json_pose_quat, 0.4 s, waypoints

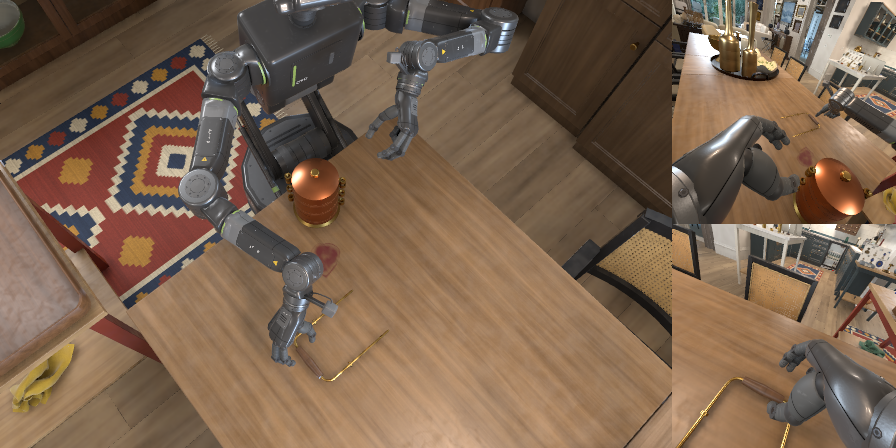R 722 -417 78, 37 8 -92, 21 -98 0, 55, tips 15 12 124, 23 82 125, 6 82 125, -10 40 66, -21 39 60. L 437 -20 255, -5 -77 -63, -100 6 0, 47, tips 15 -16 124, 24 -77 125, 7 -78 125, -10 -41 65, -22 -39 60. Base. Camera 944 -466 1331, -33 21 -92, 54 84 0
{"right": {"position": [0.722, -0.417, 0.078], "rotation": [0.023, -0.975, -0.104, -0.193], "gripper": 0.055, "thumb": [0.015, 0.012, 0.124], "index": [0.023, 0.082, 0.125], "middle": [0.006, 0.082, 0.125], "ring": [-0.010, 0.040, 0.066], "little": [-0.021, 0.039, 0.060]}, "left": {"position": [0.437, -0.020, 0.255], "rotation": [0.313, 0.618, -0.659, 0.292], "gripper": 0.047, "thumb": [0.015, -0.016, 0.124], "index": [0.024, -0.077, 0.125], "middle": [0.007, -0.078, 0.125], "ring": [-0.010, -0.041, 0.065], "little": [-0.022, -0.039, 0.060]}, "base": [0.000, 0.000, 0.000]}

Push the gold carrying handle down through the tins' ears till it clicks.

{"right": {"position": [0.733, -0.412, 0.063], "rotation": [0.011, -0.980, -0.085, -0.182], "thumb": [0.015, 0.011, 0.124], "index": [0.023, 0.080, 0.125]}, "left": {"position": [0.463, 0.080, 0.253], "rotation": [0.311, 0.604, -0.677, 0.282], "gripper": 0.048, "little": [-0.021, -0.039, 0.059]}}
